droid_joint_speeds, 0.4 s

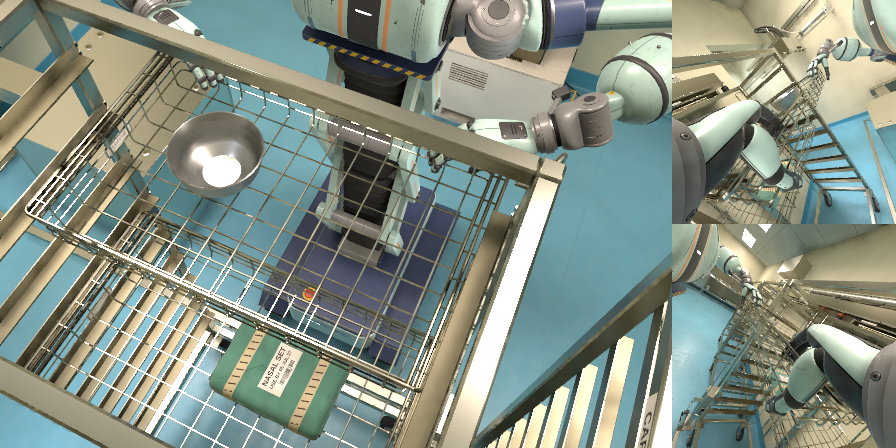R joints -11 55 40 143 -63 68 156, 319 -229 1217, 22 50 -84, 34 76 54, 72, tips 15 3 124, 21 90 126, 4 91 125, -13 91 122. L joints 66 116 -63 142 -21 38 112, 315 257 1222, 23 -44 -87, -39 77 -50, 73, tips 15 -3 124, 21 -91 126, 4 -91 125, -13 -91 121. Torso joints 511. Camera 938 327 2044, -45 -21 -87, -42 91 0

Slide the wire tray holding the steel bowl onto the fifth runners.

[0.00, 0.00, 0.01, -0.06, 0.03, 0.04, -0.06, 0.25, 0.000, 0.000, 0.000, 0.000, 0.003, -0.003, 0.000, 0.000, 0.000, 0.000, 0.000, 0.000, 0.01, -0.01, -0.01, -0.07, 0.02, 0.06, -0.03, 0.25, 0.000, 0.000, 0.000, 0.000, -0.002, -0.003, 0.000, 0.000, 0.000, 0.000, 0.000, 0.000, 0.000]
